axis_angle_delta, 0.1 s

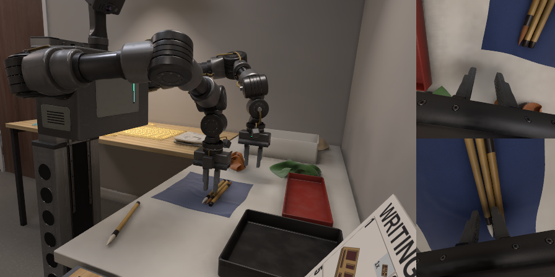R 474 23 812, 0 0 -100, 100 2 0, 22. L 560 225 853, 0 0 -100, -100 0 0, 35. Base. Camera 765 -765 1161, -36 91 -22, 93 38 5

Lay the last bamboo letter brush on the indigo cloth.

right position: -0.4 -1.1 1.3; rotation: -0.01 0.01 1.00 1.5; gripper: 2.5
left position: 0.0 0.0 0.0
base: 0.0 0.0 0.0
